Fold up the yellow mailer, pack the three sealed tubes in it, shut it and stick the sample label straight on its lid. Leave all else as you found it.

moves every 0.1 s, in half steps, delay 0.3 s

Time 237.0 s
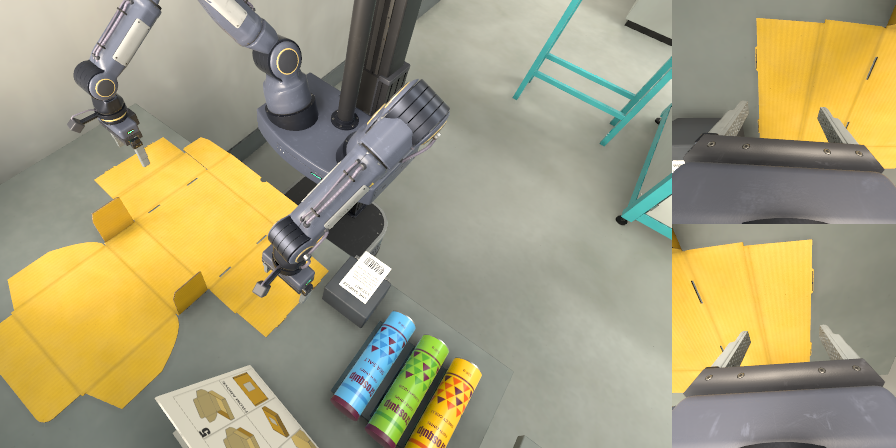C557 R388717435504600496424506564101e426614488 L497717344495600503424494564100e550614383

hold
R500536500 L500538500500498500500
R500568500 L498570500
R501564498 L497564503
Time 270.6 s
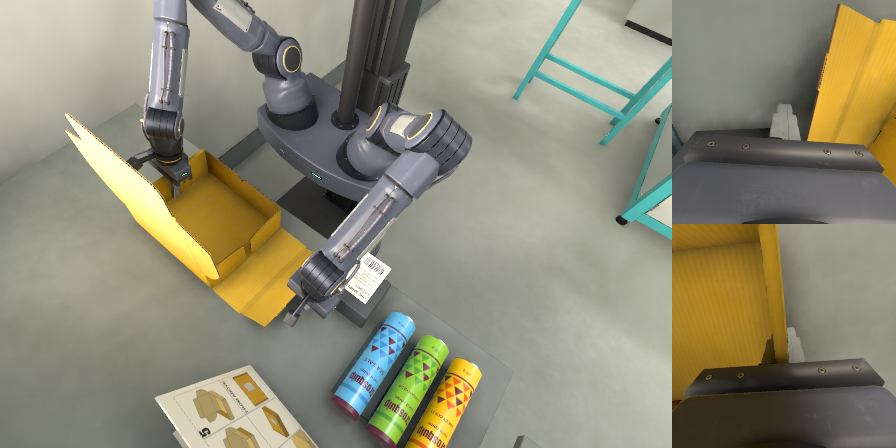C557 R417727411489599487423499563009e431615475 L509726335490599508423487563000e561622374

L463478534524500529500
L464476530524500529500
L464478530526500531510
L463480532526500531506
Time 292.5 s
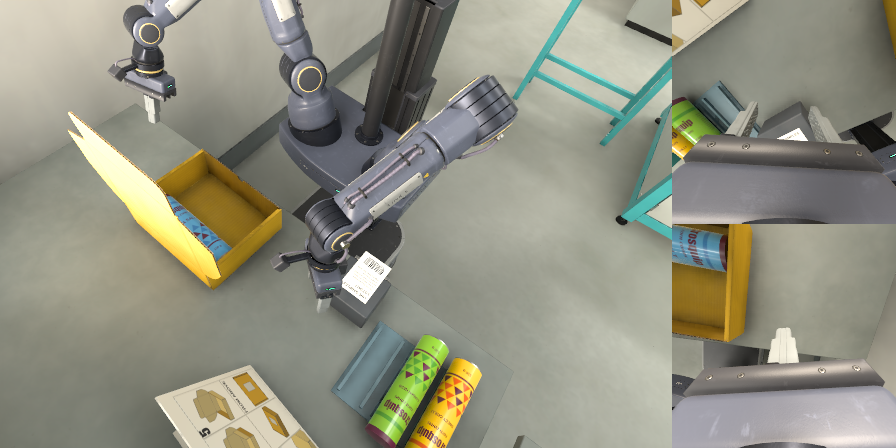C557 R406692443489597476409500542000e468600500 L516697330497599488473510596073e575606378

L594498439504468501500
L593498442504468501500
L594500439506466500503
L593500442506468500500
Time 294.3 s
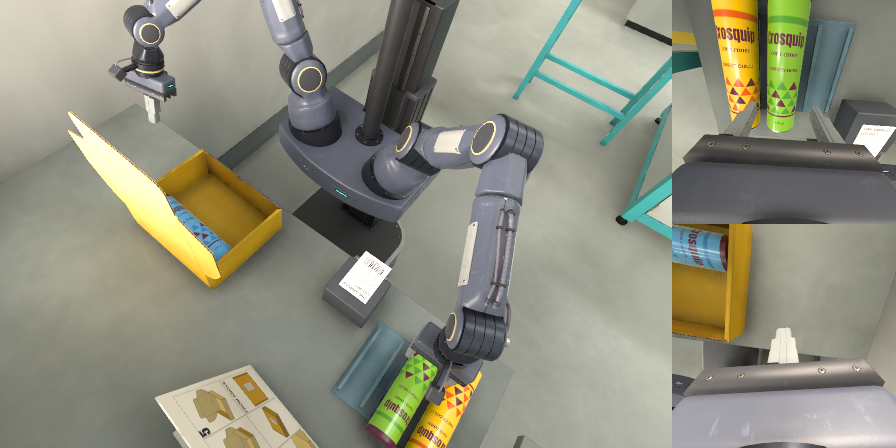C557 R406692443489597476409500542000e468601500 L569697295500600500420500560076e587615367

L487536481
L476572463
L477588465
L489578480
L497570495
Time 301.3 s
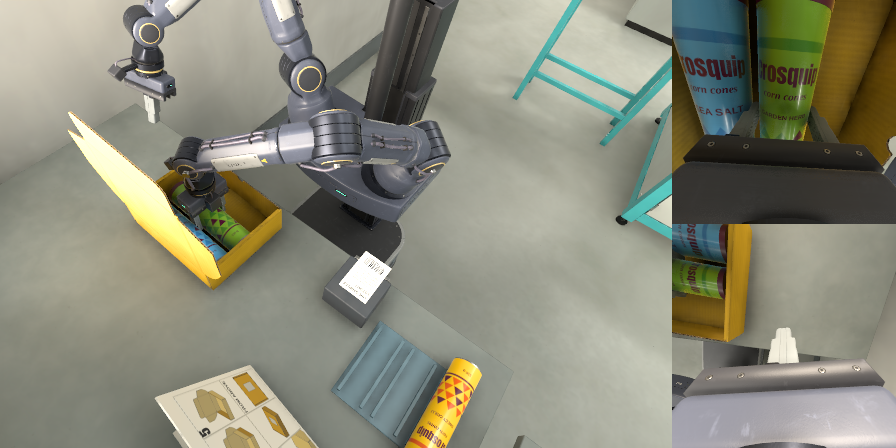C557 R406692443489597476409500542000e468600500 L444722390500600500563500577066e517634383

hold
hold
hold
hold
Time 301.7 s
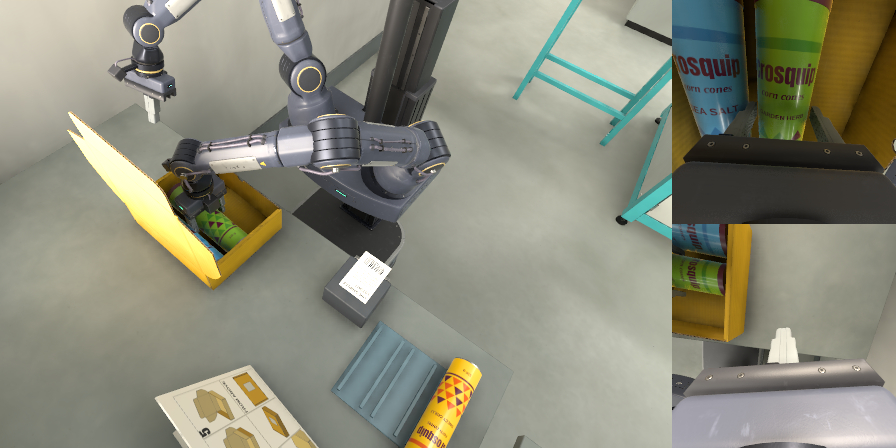C557 R406692443489597476409500542000e468601500 L444722389500600500563500577076e517635382

hold
L502452501
L506408499500498502500
L523394486500492502500
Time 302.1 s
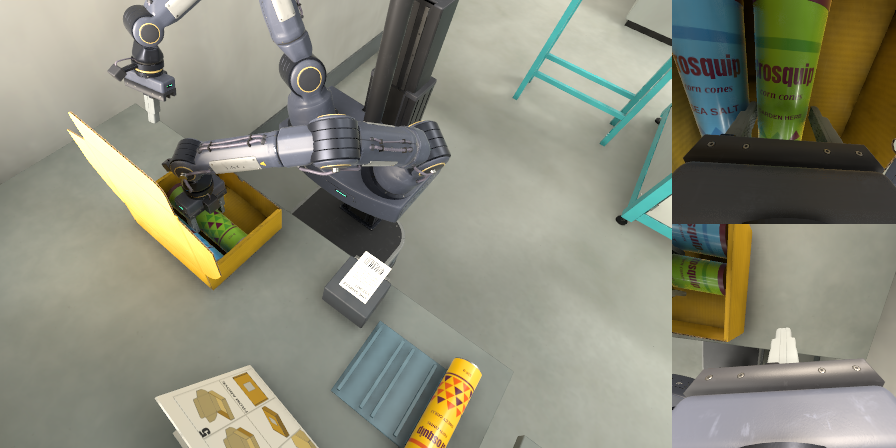C557 R406692443489597476409500542000e468601500 L444722389500600500563500577073e517635382

L547414466500486500500
L571442447500478500500
L585468437500474500500
L592484432500470498500
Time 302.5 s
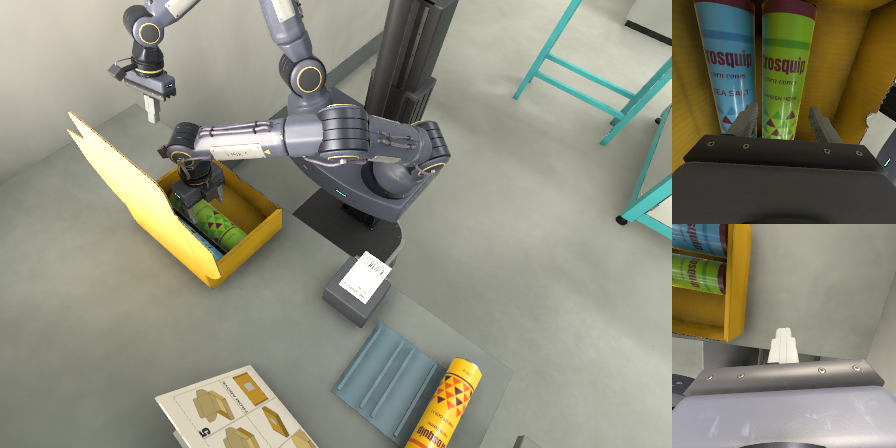C557 R406692443489597476409500542000e468601500 L446708389499600500562500579073e522629383

L596488429500470498500
L596490431500470500500
L596492431500470500500
L594492431500470500500
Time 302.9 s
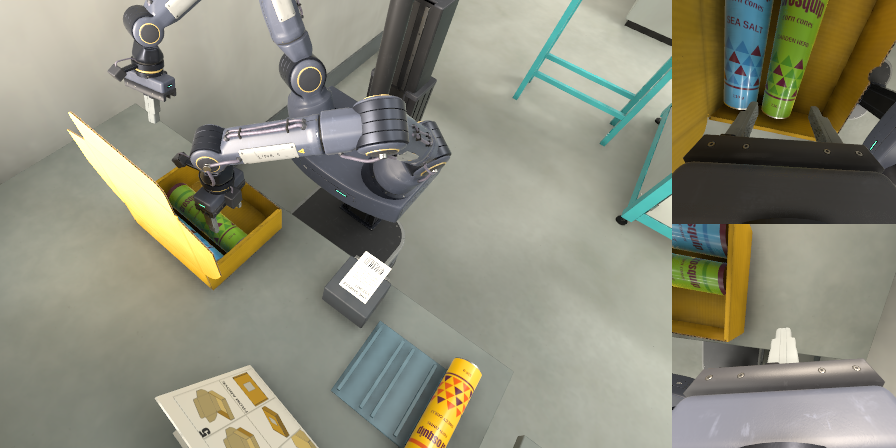C557 R406692443489597476409500541000e468601500 L462700376499600500547501588073e537619378

L594492431500470500500
L594494431500470500500
L592496432501470498500
L594494429501470498500
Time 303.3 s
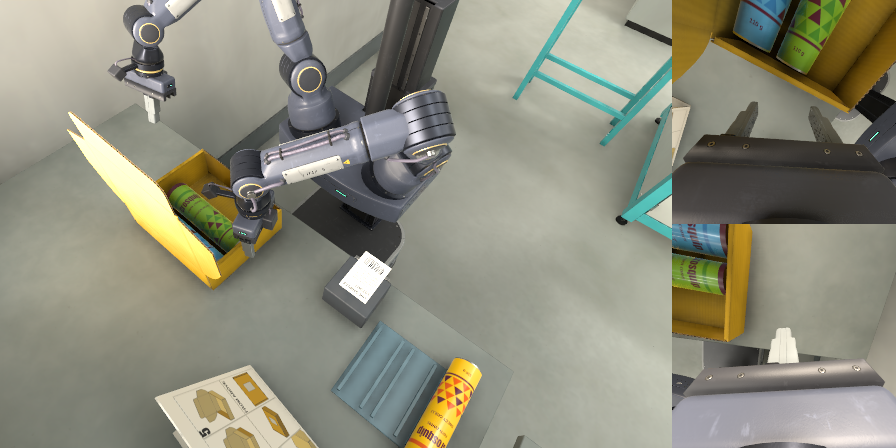C557 R406692443489597476409500542000e468601500 L481698361499600499526501596073e554612375

L596494431500470500500
L594496431498470500500
L594498431500470500500
L594498431500470500500
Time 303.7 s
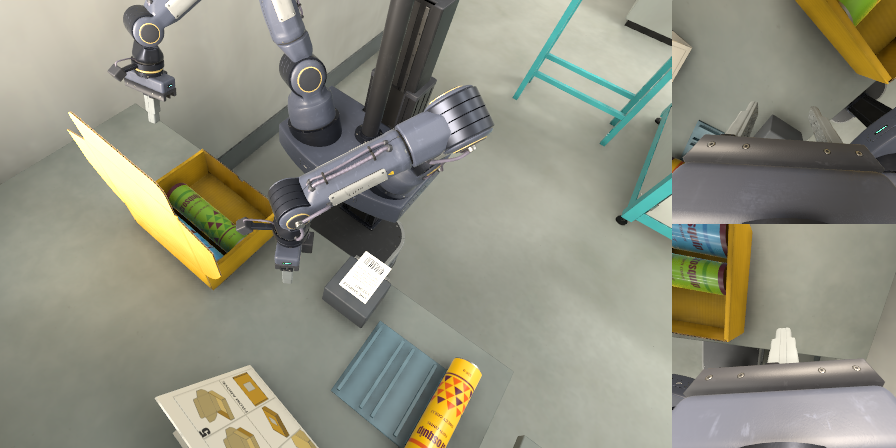C557 R406692443489597476409500542000e468601500 L501697346500600500504500600073e567609375

L592496432500470498500
L592498432500470498500
L592498432500470500500
L594498431500470500500
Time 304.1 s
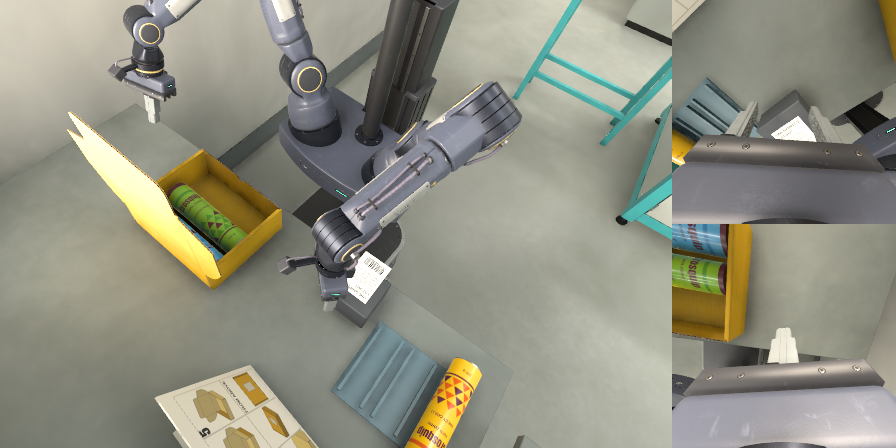C557 R406692443489597476409500542000e468601500 L520697331499600500482500598073e578607376

L593498434500470500500
L593500434500470500500e522516480
L594500431498470499503e521518476
L592500432498470499500
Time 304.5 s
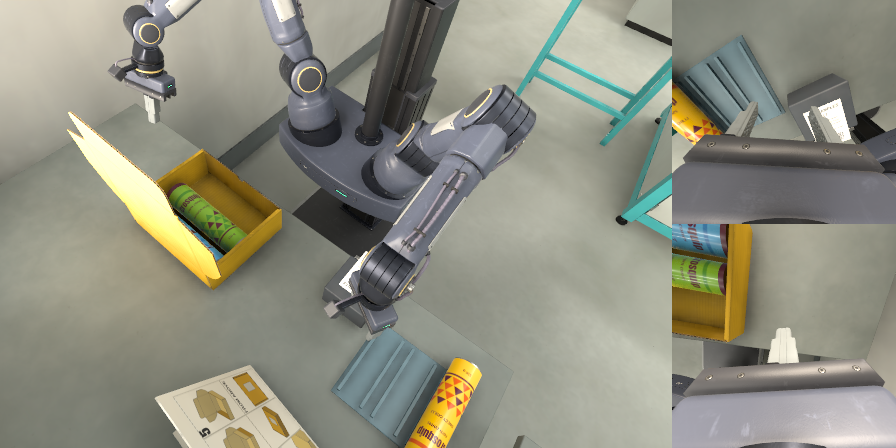C557 R406692443489597476409500542000e468601500 L540696317500600500461500592073e583608375

L592498432500470500500
L593498434500472500500
L592498432500470500500
L592500432498470499500
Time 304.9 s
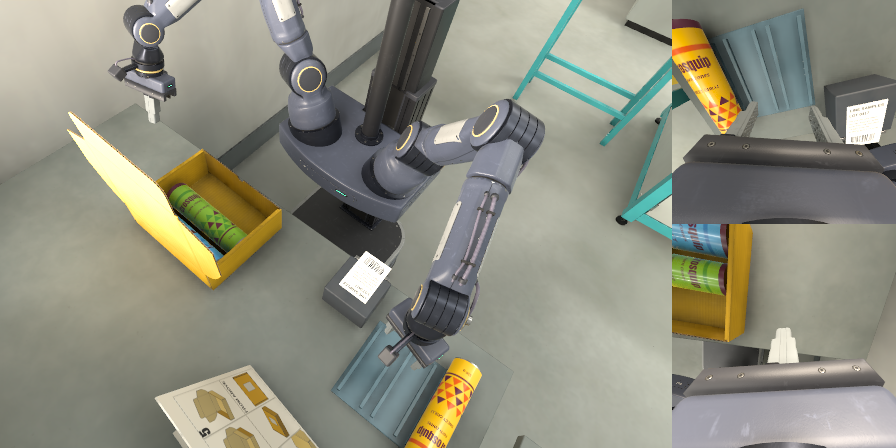C557 R406692443489597476409500542000e468600500 L559696302500600500441500581076e587612371

L587500435498472499500
L556498461498482500500
hold
hold
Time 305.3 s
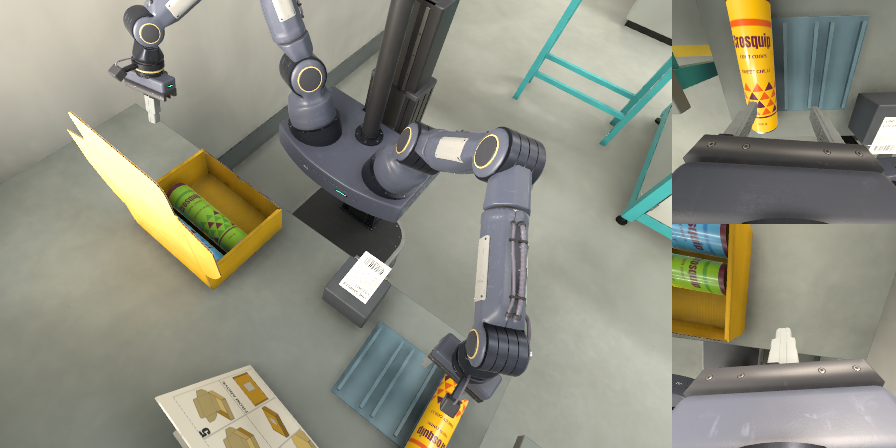C557 R406692443489597476409500542000e468600500 L579696287500600500425500567076e590620363

hold
hold
hold
hold
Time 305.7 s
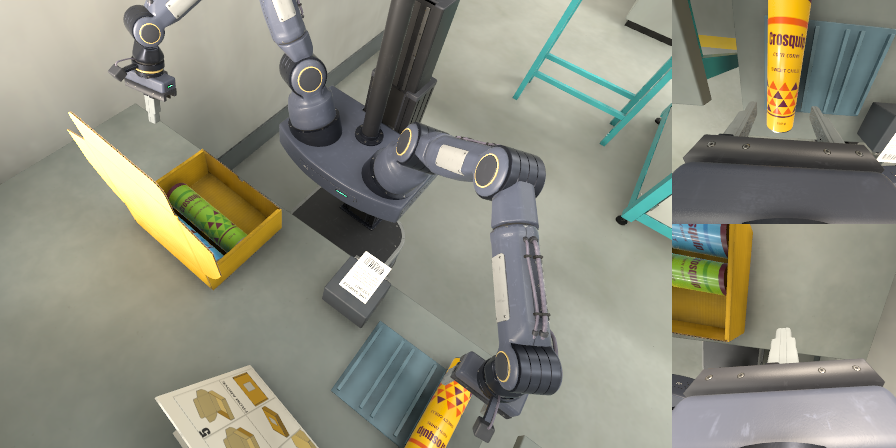C557 R406692443489597476409500542000e468600500 L586696282500600500420500560076e591624359

L499498502
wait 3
L487536483502498500500
L477574465
L477590467
L489578482
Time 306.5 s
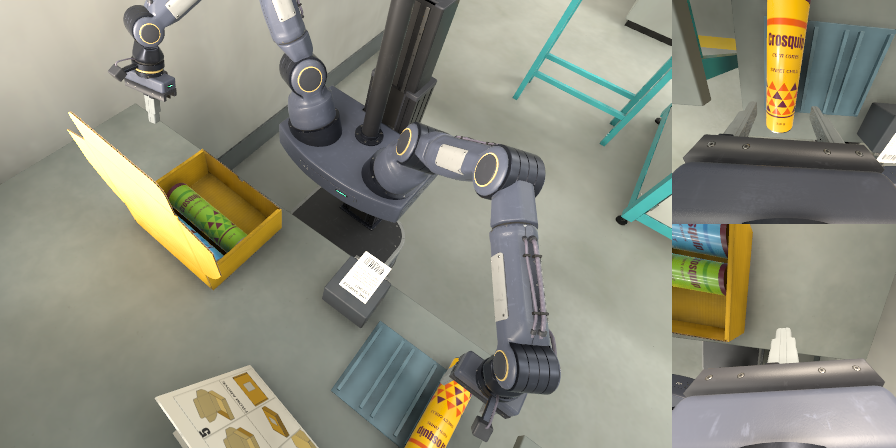C557 R406692443489597476409500542000e468600500 L585696282500600499420500560076e591623359

L497570497498498500500
L498564500
L500538502
hold
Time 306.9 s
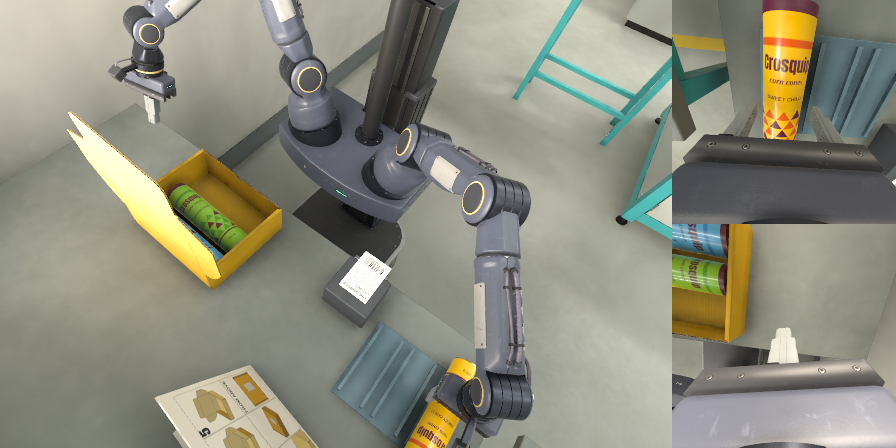C557 R406692442489597476409500541000e468600500 L582713276500600501420500560076e587634351

hold
L500496502500500500482
hold
hold
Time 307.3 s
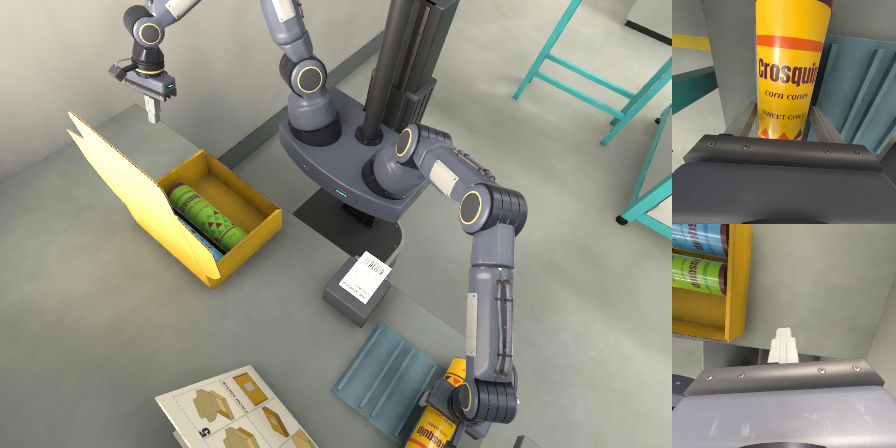C557 R406692442489597476409500542000e468600500 L581722276500600500419500559076e588637349

hold
hold
hold
hold
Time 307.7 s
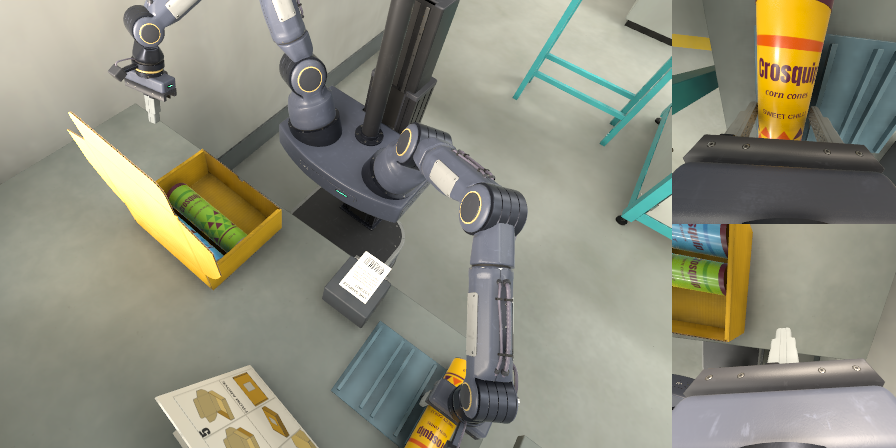C557 R406692443489597476409500542000e468600500 L582721276500600500419500559067e588637349

hold
L497454503
L495410505500502500500
L490386511498504500500
L481396523500508500500
L459422543502514500500
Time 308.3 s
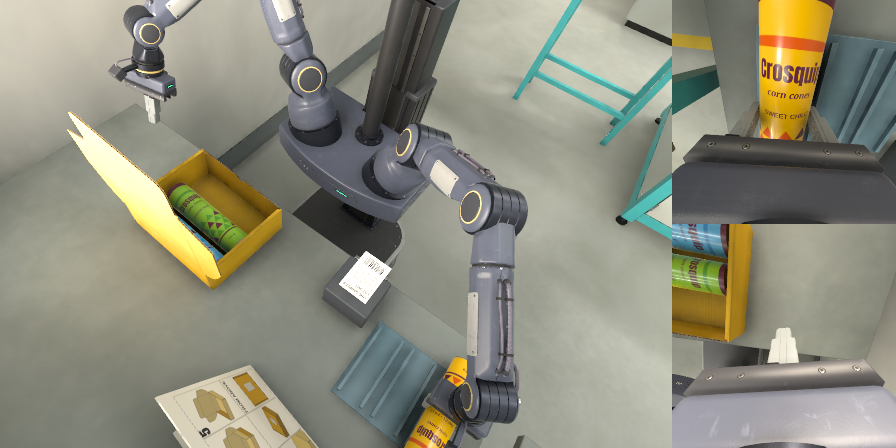C557 R406692442489597476409500542000e468600500 L581719276500600501419500559066e587636350

L436448566502522500500
L425470579502528500500
L421480582504530501500
L420490582504530501500
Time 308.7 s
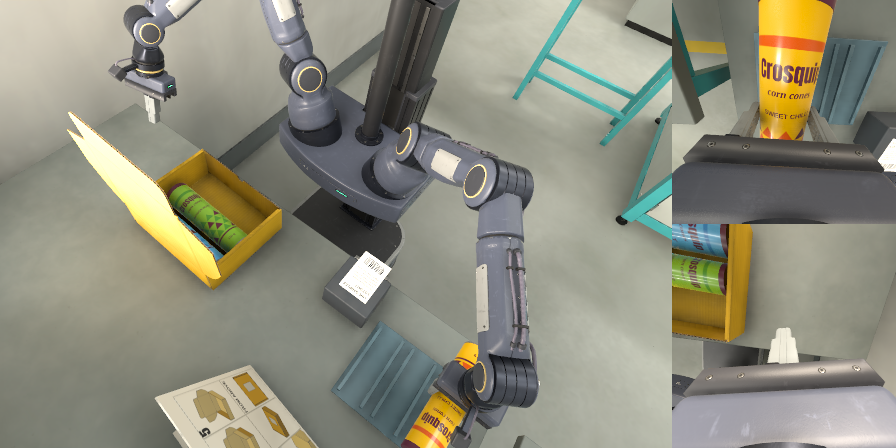C557 R406692443489597476409500542000e468600500 L577698280500600500423500564066e586626357

L421494582504528501500
L421494582502528501500
L425496579502528501500
L421498582502530501500
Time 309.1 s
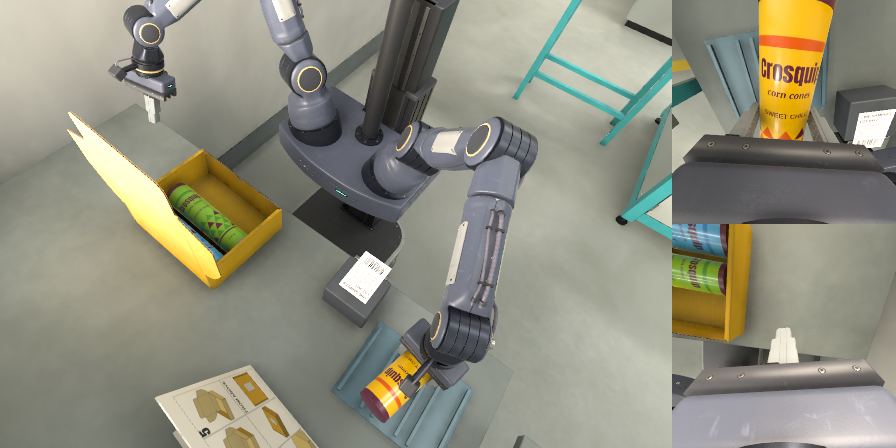C557 R406692443489597476409500542000e468600500 L561694297500600502438499578066e585615367

L421498582504530499500
L421496582504530499500
L423498579502528501500
L421498582502528501500
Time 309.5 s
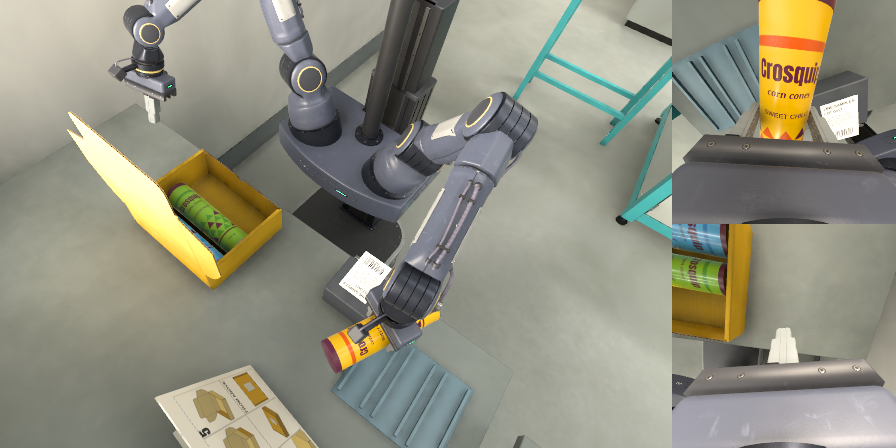C557 R406692443489597476409500542000e468600500 L544694313500600504456497590066e583609374

L421498582502528501500
L421498582504530501500e477502498
L423500579504530501500
L423500579502528501500
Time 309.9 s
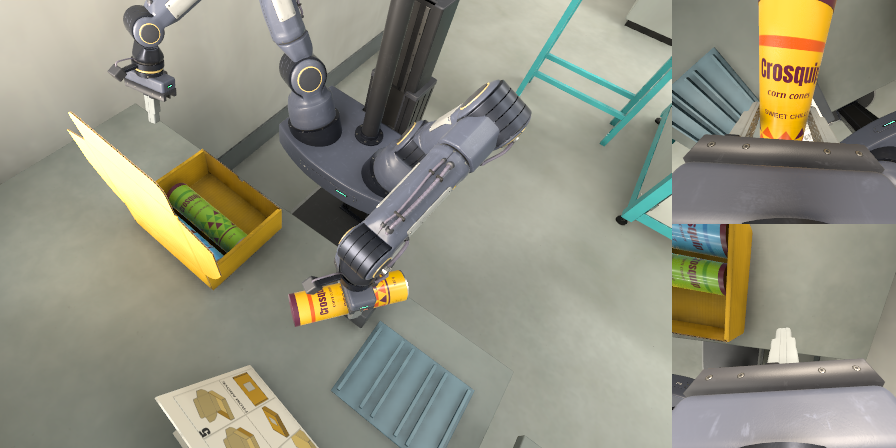C557 R406692443489597476409500542000e468600500 L527694330502600505475496597066e580607377

L423498581502528501500
L423498581502530501500
L423500579502530500500
L423500579502528500500
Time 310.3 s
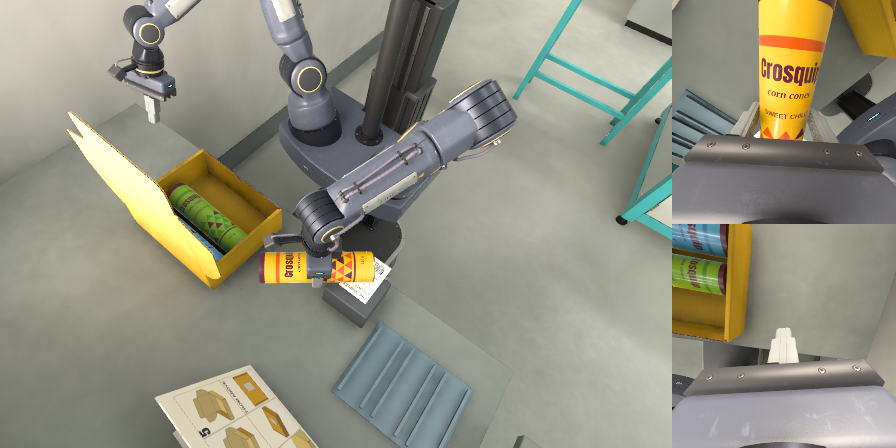C557 R406692443489597476409500542000e468601500 L510694347503600507497493600066e574607377

L423500581502528501500
L421500582504530501500
L423500579504528501500
L423502579502528501500
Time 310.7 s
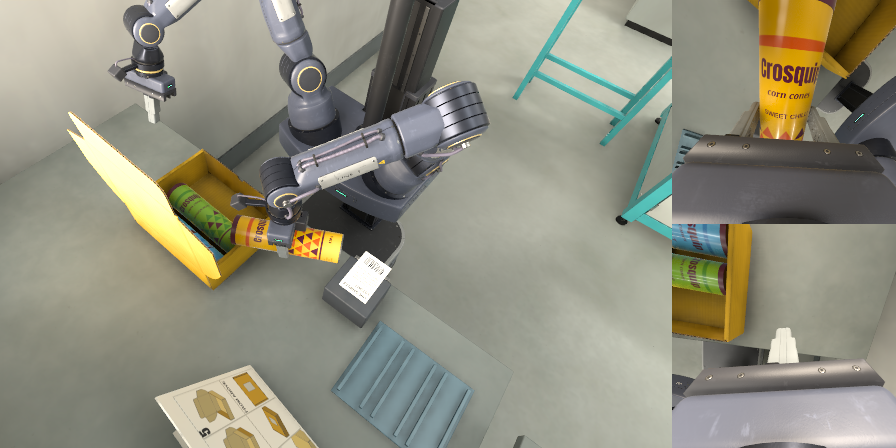C557 R406692443489597476409500542000e468600500 L494694363505600507518492598066e563609377

L425502579502528501500
L423502581502530501500
L423502579502530501500
L425502579502528501500
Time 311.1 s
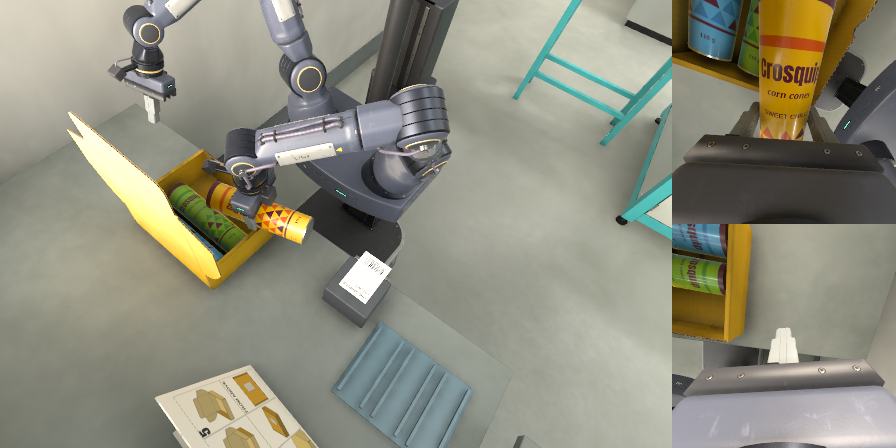C557 R406692443489597476409500542000e468600500 L477695380506599509538490592066e548612378

L430500573502526501500
L456500548502518501500
hold
L502498500500500502500
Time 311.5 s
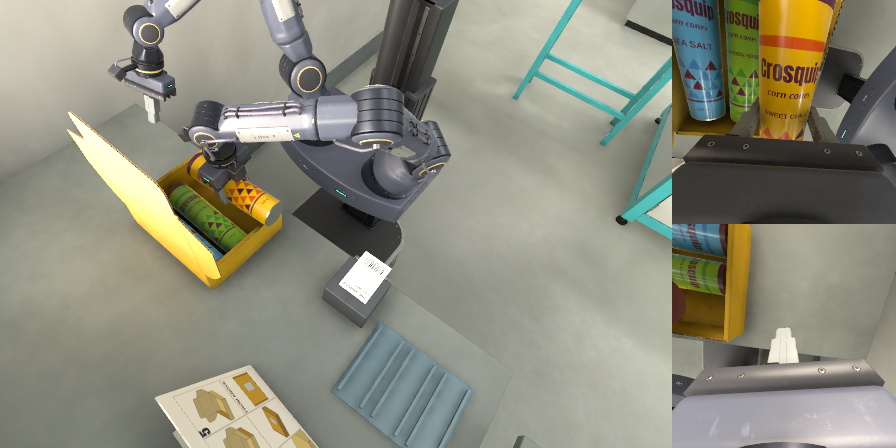C557 R406692443489597476409500542000e468600500 L461696397508599509557488581066e532619383

hold
L502504500
L502542500
L504584499
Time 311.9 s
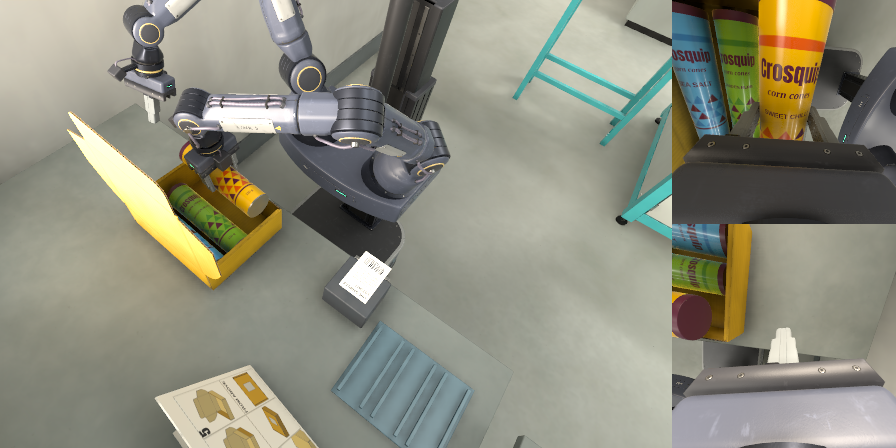C557 R406692443489597476409500542000e468600500 L455696403508599509563488577066e526622387

L504600499
L504588499
L504570499e482532486
L502552500500500502510
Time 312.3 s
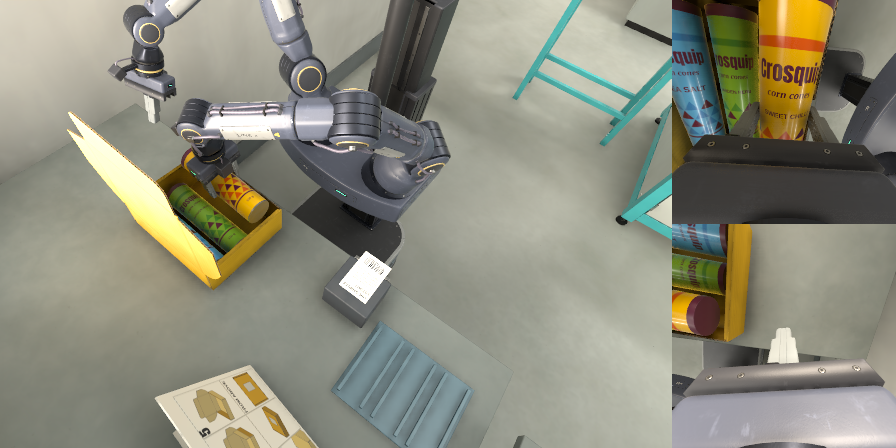C557 R406692443489597476409500542000e468600500 L455705403508599509563488577066e524624385

L502528500500500500507
L502508500
hold
hold
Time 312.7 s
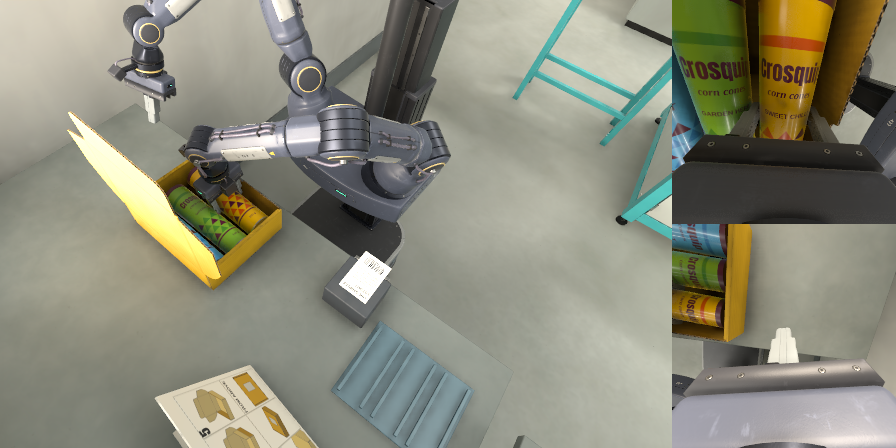C557 R406692443489597476409500542000e468601500 L455721403508599509563488577066e520631383

hold
hold
hold
hold
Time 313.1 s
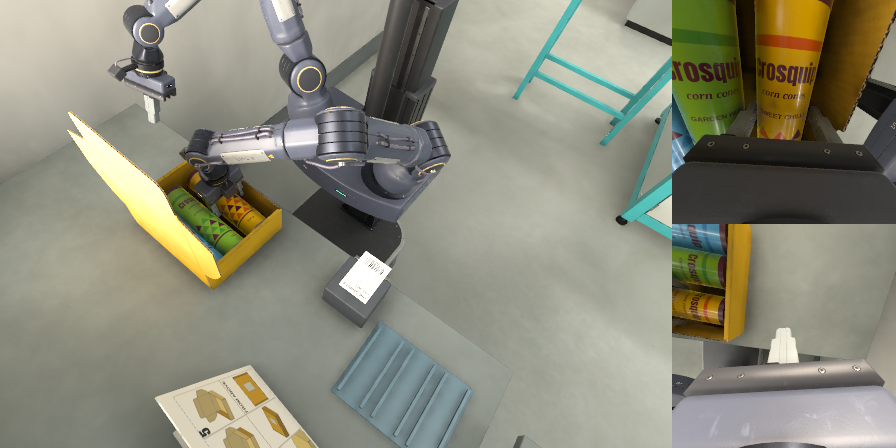C557 R406692443489597476409500542000e468601500 L455722403508599509563488577073e520631383

hold
L504498499
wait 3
L499454496
L498410492500500502497
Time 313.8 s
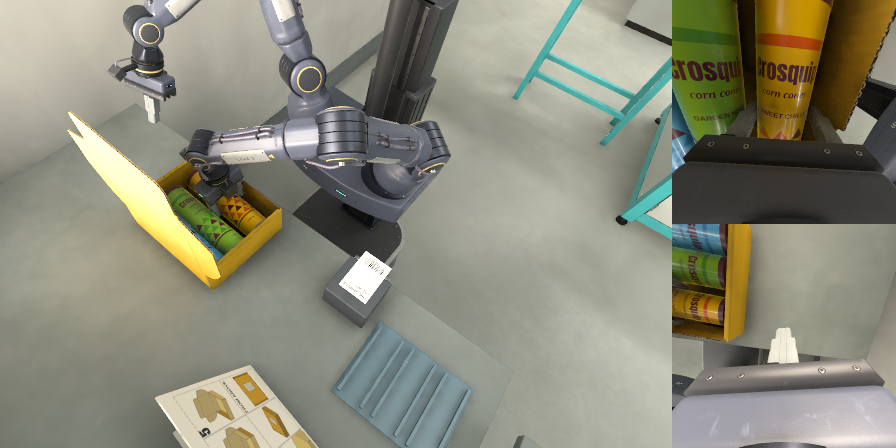C557 R406692443489597476409500542000e468601500 L455722403508599509563488577072e520631383

L501390489500496506500
L511402485500490510491
L522422482504482517500
L534444481504476524493
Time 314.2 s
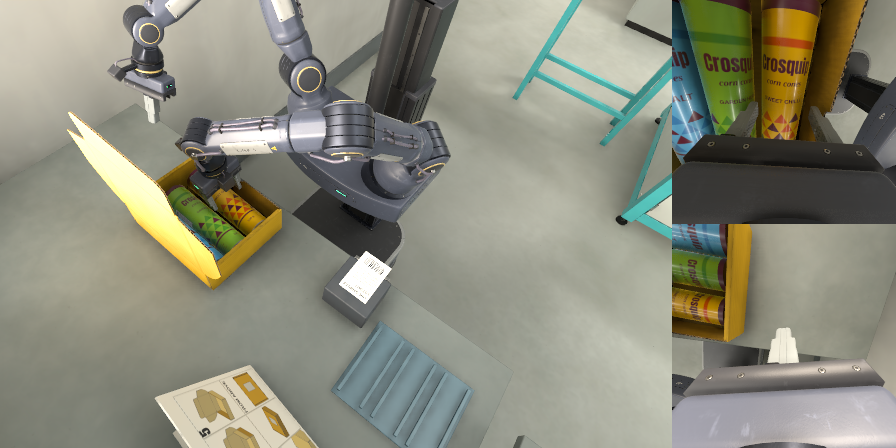C557 R406692443489597476409500542000e468601500 L454710402507599509563488577073e522628383

L541458482504474526500
L541460482504474526493
L540462480504474526500
L538464480504476526500
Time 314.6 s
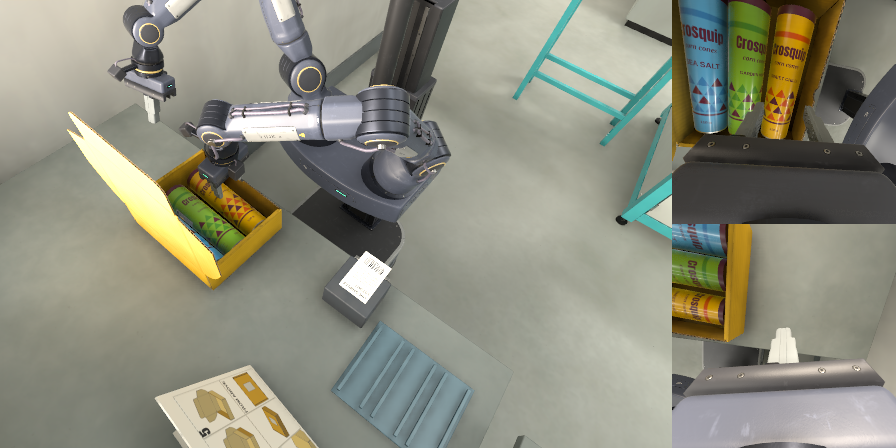C557 R406692443489597476409500541000e468601500 L459696398492599511553495585056e536617382

L526476487504484516500
hold
hold
hold
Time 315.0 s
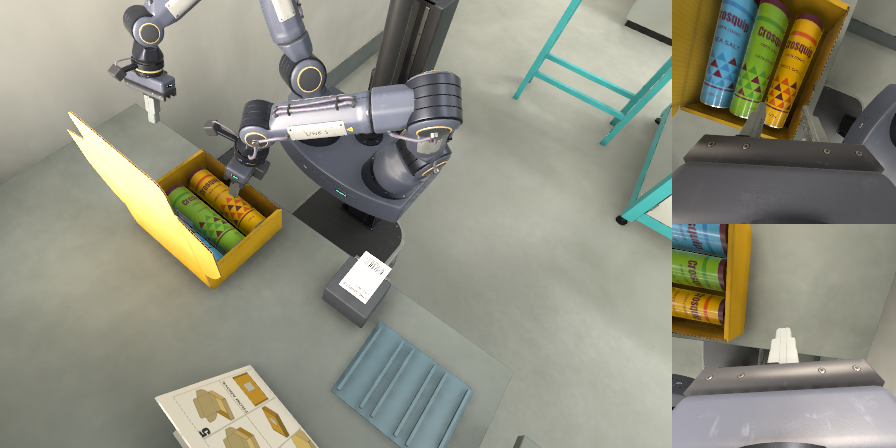C557 R406692443489597476409500542000e468601500 L467688394472595511537500593049e555608381

B499500501
B492496505
B479489513
B466482523
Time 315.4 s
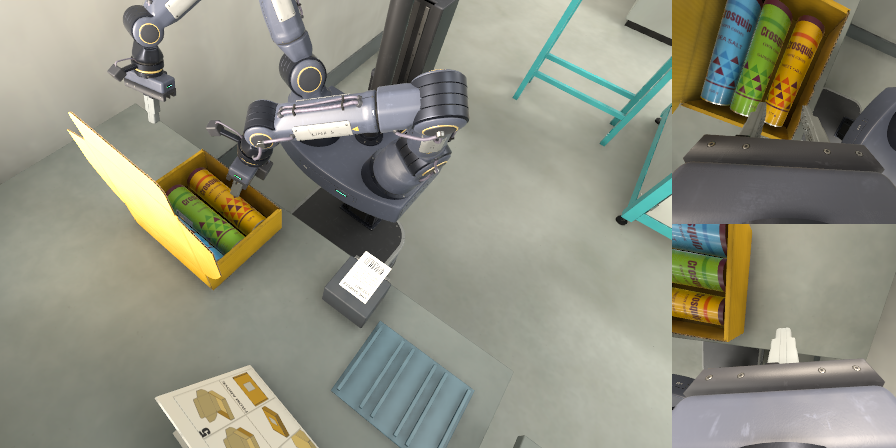C557 R406692443489597476409500542000e468601500 L467688394472595511536500593049e558607381

B456477529
B451474532
B453475531
B460479527
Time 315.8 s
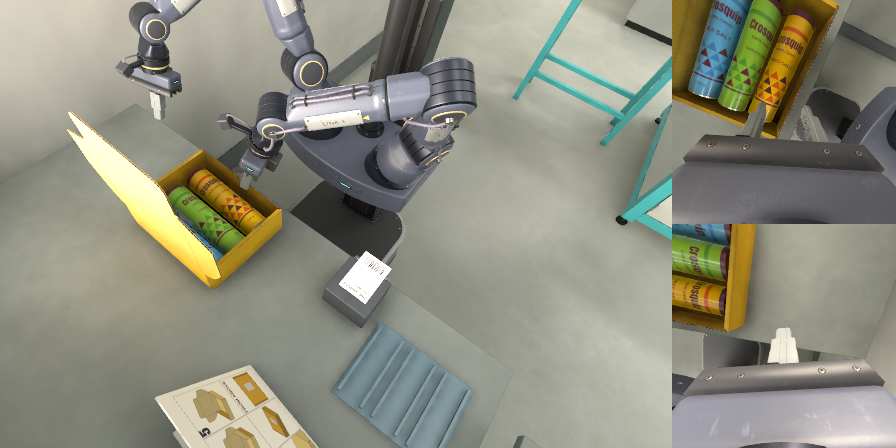C557 R410692447490597476407500537000e469600506 L473688401471595510532500595049e563607390

B472485519
B486493510
hold
hold
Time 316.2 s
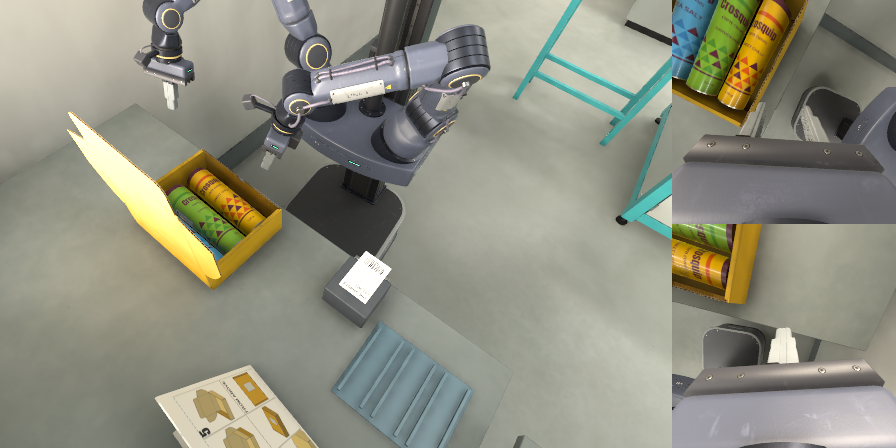C557 R415692457492596475404500529000e469601520 L482688416470595507524500597049e573607413

hold
hold
hold
hold
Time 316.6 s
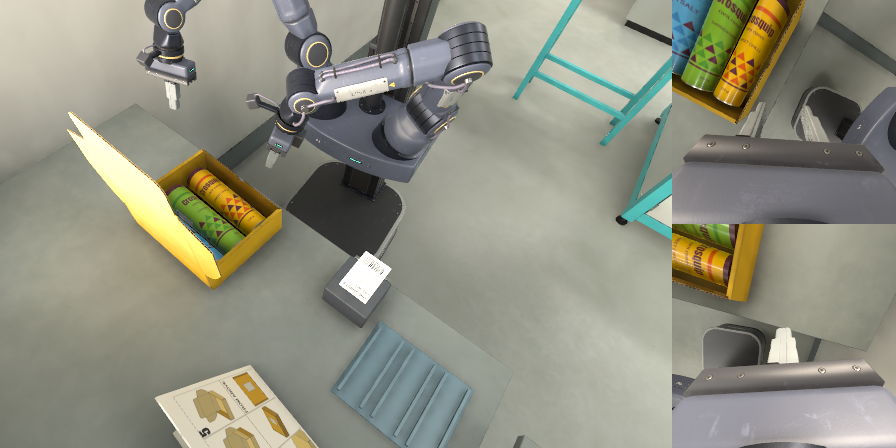C557 R416692456492597475404500528000e469601522 L483688416470595507523500597049e575607417

hold
R487488483488494501500 L508490457500494510492
R473476466478486501500 L515482414501488520484
R467472457474482502500 L520478390502486526500
R467472457472482503500 L518478392502486526475
